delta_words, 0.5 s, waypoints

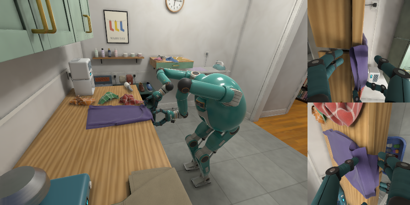R -41 518 994, -74 64 -19, 62 77 16, 46, tips 0 -9 146, 12 54 147, -12 54 147. L 24 559 869, -97 4 -26, -4 -100 -1, 75, tips 0 47 145, 12 -46 147, -12 -46 146. Base. Camera 1433, 1 44 90, 100 -3 0

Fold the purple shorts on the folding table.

R left 5 down 19 near 1 tipaway 0 open 1t500500500i500500500m500500500 L left 17 near 4 tipaway 0 open 1t500500500i500500500m500500500 B500500500
